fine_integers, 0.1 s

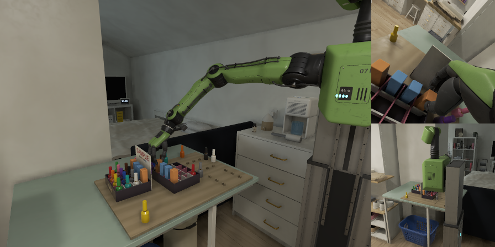R 362 -645 931, 0 -2 -100, 99 -12 0, 20, tips 16 28 124, 24 63 126, 6 64 125, -11 43 56. Base. Camera 893 78 1310, -68 -70 -22, -71 70 0
36184,-64540,93127,23372,20757,-174,2042,1596,2773,12438,2407,6278,12586,643,6352,12543,-1074,4267,5579,0,0,0

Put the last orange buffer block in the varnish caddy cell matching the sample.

36187,-64592,92999,23298,20691,-281,561,1667,3968,12142,2285,5518,12372,610,5896,12356,-1077,4270,5572,-7,0,1
